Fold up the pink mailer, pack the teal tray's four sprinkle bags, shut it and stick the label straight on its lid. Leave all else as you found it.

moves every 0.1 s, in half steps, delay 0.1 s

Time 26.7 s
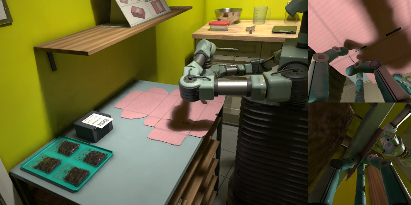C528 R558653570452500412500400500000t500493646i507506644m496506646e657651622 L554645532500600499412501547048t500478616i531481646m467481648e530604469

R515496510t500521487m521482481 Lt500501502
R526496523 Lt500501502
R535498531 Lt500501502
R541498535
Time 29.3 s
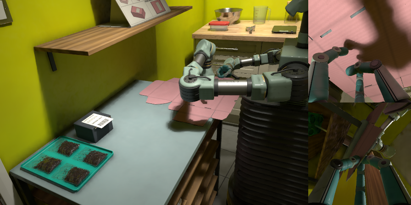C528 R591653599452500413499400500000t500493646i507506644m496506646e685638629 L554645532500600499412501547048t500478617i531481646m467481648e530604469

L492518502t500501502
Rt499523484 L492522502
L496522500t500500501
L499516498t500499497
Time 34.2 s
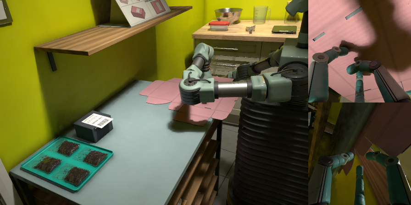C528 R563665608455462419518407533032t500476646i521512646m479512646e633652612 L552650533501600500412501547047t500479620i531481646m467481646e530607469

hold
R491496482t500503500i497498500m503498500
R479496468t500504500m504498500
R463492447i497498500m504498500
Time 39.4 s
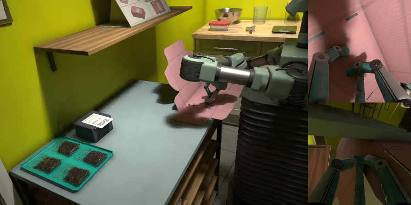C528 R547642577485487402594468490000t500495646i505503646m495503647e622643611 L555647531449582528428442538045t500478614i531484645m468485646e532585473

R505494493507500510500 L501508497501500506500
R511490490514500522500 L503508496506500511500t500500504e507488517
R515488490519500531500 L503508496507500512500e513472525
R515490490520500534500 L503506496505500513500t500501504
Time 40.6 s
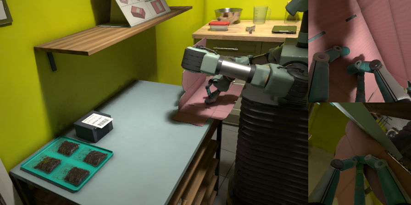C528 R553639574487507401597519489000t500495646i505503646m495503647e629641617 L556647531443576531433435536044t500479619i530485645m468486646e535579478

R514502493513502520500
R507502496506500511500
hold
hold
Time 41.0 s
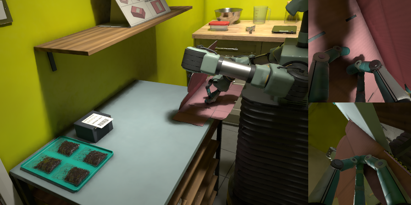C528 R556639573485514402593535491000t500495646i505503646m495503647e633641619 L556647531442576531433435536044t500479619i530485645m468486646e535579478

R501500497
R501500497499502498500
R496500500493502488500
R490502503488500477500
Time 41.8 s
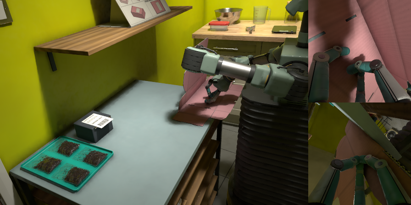C528 R553640574487505401598513488000t500495646i505503646m496503647e630641617 L556647531443576531433435536044t500479619i530485645m468486646e535579478

R483506507478500462500
R484506504480500466500
R489504501487500475500
hold
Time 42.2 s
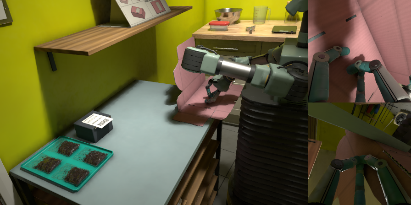C528 R550641576487495401599488488000t500495646i505503646m496503647e625641614 L556647531443576531433435536044t500479619i530485645m468486646e535579478

hold
R501496497
hold
R499498498499500498500
R496502500493500486500e488508490
R490506503486500473500 Le502500499
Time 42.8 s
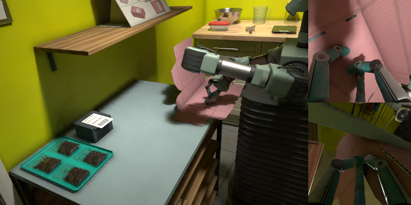C528 R549641576487494401598485488000t500495646i505503646m496503647e624641614 L556647531442576531433435536044t500479619i530485645m468486646e535579478

R487510505480500466500
R487510505478500462500
R488512504479500461500
R490512503480500463500
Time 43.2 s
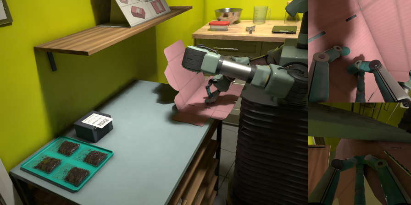C528 R547643577485486402593466491000t500495646i505503646m496503647e622644611 L556647531442576531433435536044t500479619i530485645m468486646e535578478

R494508501487500475500
hold
hold
hold
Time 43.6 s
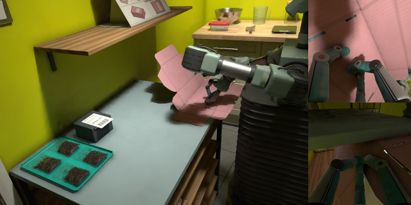C528 R545644578483479404586450495000t500495646i505503646m496503647e620645609 L556647531443576531433435536044t500479619i530485645m468486646e535578478

hold
hold
R502496495
hold
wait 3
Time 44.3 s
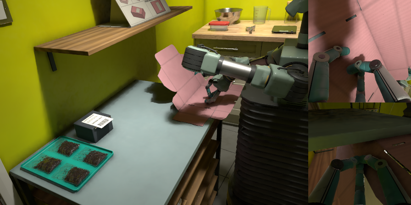C528 R545644578482479404586450495000t500495646i505503646m496503647e621645609 L556647531443576531433435536044t500479619i530485645m468486646e535578478

R497504499493500486500
R494510501485500472500
R491516500480500463500
R493516499479500461500
R496516500479500461500
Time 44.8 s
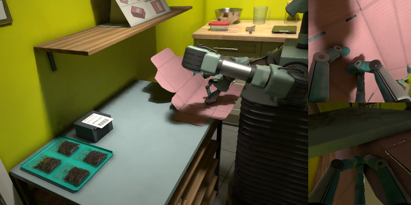C528 R544646578479475405579438499000t500495646i505503646m496503647e620647608 L556647531442576531433435536044t500479619i530485645m468486646e535578478

R498518501478502462500
R498518501478502462500
R500520500480500463500
R499512498486500473500
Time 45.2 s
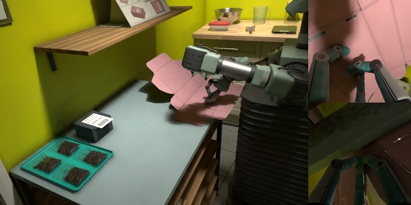C528 R543650579472468409562422509000t500495646i505503646m496503647e623651606 L556647531442576531433435536044t500479619i530485645m468486646e535578478

R501504497
hold
hold
hold
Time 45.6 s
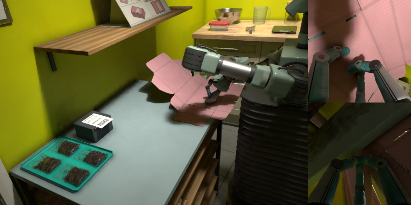C528 R543651579468466412552416514000t500495646i505503646m496503647e625654606 L556647531442576531433435536044t500479619i530485645m468486646e535578478

R504508500497500495500 L496492497497500495500e497490486
R508518503493500488500 L495480498494500489500e498478474
R513532502488500477500 L490476503491498482500t500499496
R517540502484500470500 L488482504488498477500t500499497
R522540502484500470500 L488488507486500473500
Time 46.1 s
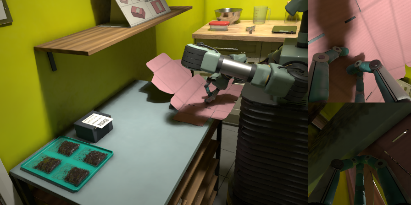C528 R544656580465464413544412518000t500495646i505503646m496503647e627656605 L555645531448581527428441538047t500478617i531481646m467482648e534575473

R523534501488502477500 L488492507485500472500
R528526497502508495500 L486494507487500471500t500500501
R533520494515512510500 L486496507487500471500
R542516489523514522500e558526512 L483498507487500471500t500501502
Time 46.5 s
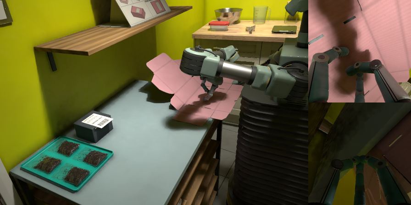C528 R547662581459464416534409523000t500495646i505503646m496503647e633659605 L553644533461590520421457542048t500478616i531481646m467481648e532578468

R549514485527514526500 L484502508485500472500t500501502
R556514482528514528500 L484502508485500472500t500501502
R561512479528514528500 L482502509485500472500
R568508475526514527500 L482504509485500472500
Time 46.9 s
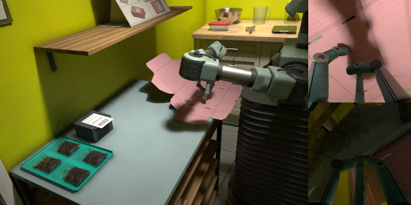C528 R555665578457471415548413505000t500495646i505503646m496503647e646664608 L550645534478597511414476545047t500479619i531481646m467481648e531581466

R574504472526514527500 L482506509485500472500t500499498
R567502473521512523500 L483504507488500477500t500499497
R551500477517510518500 L487502505491500482500
R531498486 L492500502t500500499
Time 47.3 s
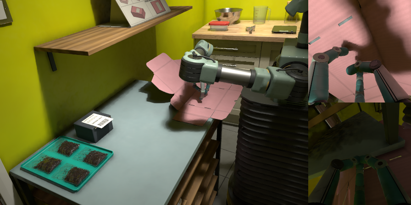C528 R567667574453477415561422487000t500495646i505503646m496503647e663667609 L547646536496600502412495547048t500478618i531481646m467481648e531583467

R513496491505502504500 L497500499
Lt500500501
Lt500500502
hold
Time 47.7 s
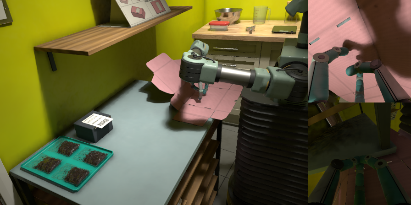C528 R571667572452479415564426482000t500495646i505503646m496503647e668667609 L546647536500600500412500547048t500478617i531481646m467481648e531584468

Lt500501502
L497498499 B499500500
L494498501t500500498 B497500500
L488498504 B494500500
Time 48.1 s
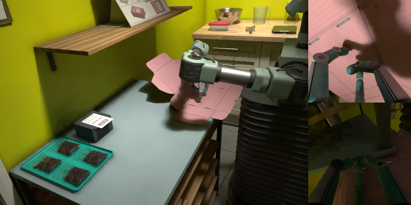C528 R571667572452479415564426482000t500495646i505503646m496503647e668667609 L546647536500600500412500547047t500479619i531481646m467481648e531584468

L487496505 B492500500
L481496508500500500500 B490500500
R502498499 L479498511t500500501 B488500500
L473498514 B486500500
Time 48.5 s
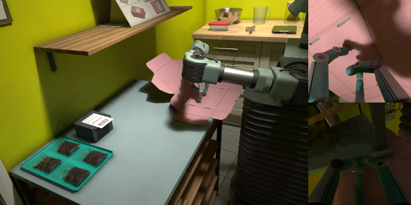C528 R574667571452479415564426482000t500495646i505503646m496503647e670667607 L547647536500600500412500547048t500479617i531481646m467481648e534584467

L471498513t500500502 B485500500
L469498514t500500502 B485500500
L469498514 B485500500
L467498515t500500498 B485500500
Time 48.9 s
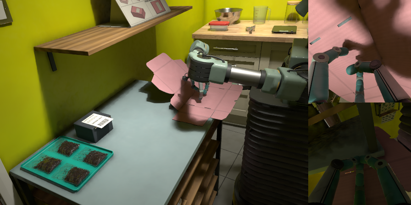C528 R580667567452479415564426482000t500495646i505503646m496503647e677667604 L547647536500600499412500547047t500479619i531481646m467481648e542584466

L469498514t500500497 B485500500
L471498513 B486500500
L474496511 B487500500
L477498512 B488500500
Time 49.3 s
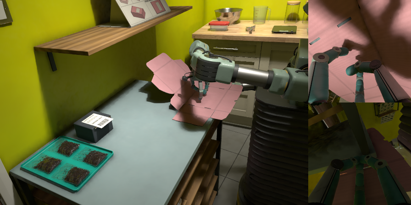C528 R585667565452479415564426482000t500495646i505503646m496503647e682667602 L547647536500600499412500547048t500478617i531481646m467481648e546584466

L481498510t500500501 B490500500
L483498507 B492500500
L488498504t500500502 B495500500
L494498501t500500502 B497500500
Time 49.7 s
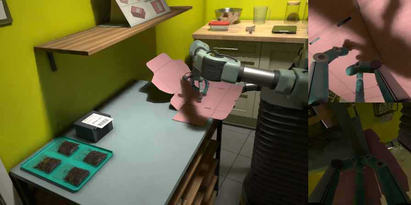C528 R589667563452479415564426482000t500495646i505503646m496503647e686667599 L547647536500600499412500547048t500478617i531481646m467481648e551584466

hold
hold
Lt500500498
Lt500500497
hold
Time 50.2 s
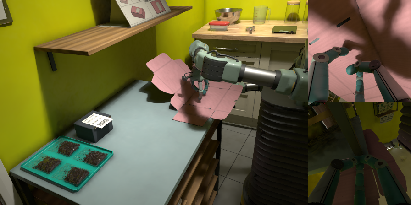C528 R590667562452479415564426482000t500495646i505503646m496503647e686667599 L546647536500600499412500547048t500478618i531481646m467481648e552584466

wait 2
Lt500500501
hold
Lt500500502
Lt500500502
hold
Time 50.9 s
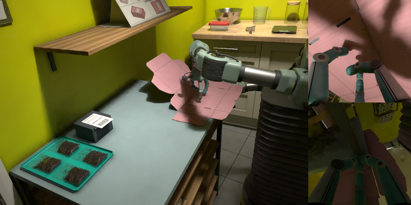C528 R590667562452479415564426482000t500495646i505503646m496503647e686667599 L546647536500600499412500547048t500478618i531481646m467481648e552584466

R507496492 L501500497
R520494478 L501504497t500500498
R534496462 L501510497
R546498442 L503516496t500500498
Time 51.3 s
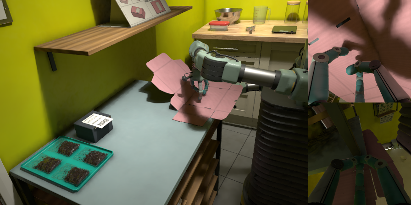C528 R592667560452479415564426482000t500495646i505503646m496503647e688667599 L546647536500600499412500547048t500478618i531481646m467481648e552584466

R544498429 L503518496
R535496420 L503516496
R518494418 L501514497t500500501
R502490418 Lt500500502
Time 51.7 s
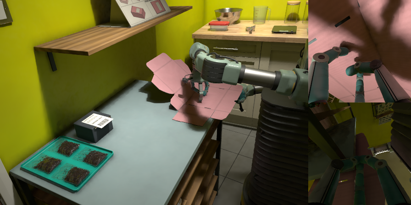C528 R599667548452479415564426482000t500495646i505503646m496503647e696670596 L547649536500600500412500547047t500478616i531481646m467482647e551586466

R489488424 Lt500501502
R484488436 L498512496t500501502
R486492456
R491494475
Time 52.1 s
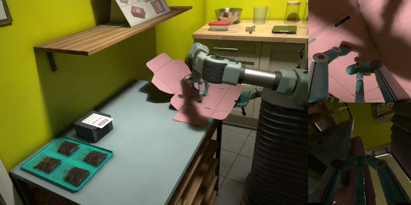C528 R597665535452479415564426482000t500495646i505503646m496503647e696673592 L547649536501600500412501547047t500479619i531481646m467482646e551586466

Lt500499498
hold
hold
hold
hold
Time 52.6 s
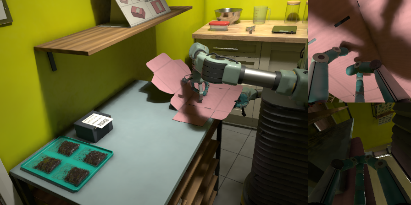C528 R596665533452479415564426482000t500495646i505503646m496503647e694674591 L547649536501600500412501547047t500478617i530481646m467482646e551586466

hold
R498500501
hold
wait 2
R497490495
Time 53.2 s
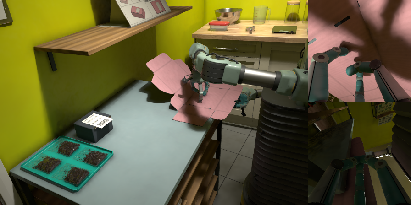C528 R596665534452479415564426482000t500495646i505503646m496503647e694674591 L547649536501600500412501547047t500478618i531481646m467482646e551586466

R496484493
R500478491495498491500
R507476492491496482500
R510476493487496475500
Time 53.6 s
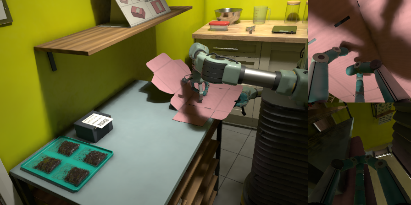C528 R596662532452479415561422485000t500495646i505503646m496503647e694673592 L547649536501600500412501547047t500478617i530481646m467482646e551586466

R511476494488496473500
R511474494488496473500
R511470494488496473500
R509470495488496473500
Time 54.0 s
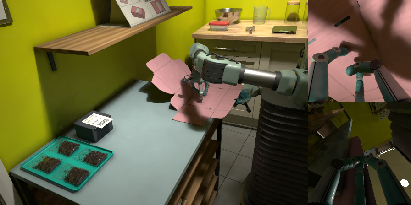C528 R598659532451480415549413492000t500495646i505503646m496503647e695671595 L547649536501600500412501547047t500478618i531481646m467482646e551586466

R507472496488496473500
R504472498489496474500
R502472499490496473500
R500474500492496472500 Lt500501502
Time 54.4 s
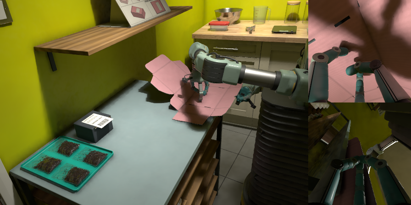C528 R599655532450481416533406501000t500495646i505503646m496503647e696668598 L547649536501600500412501547047t500478617i531481646m467482646e551586466

R499474503491498471500e493474526
R496474505491498471500
R495474503491496471500
R493474504491496471500
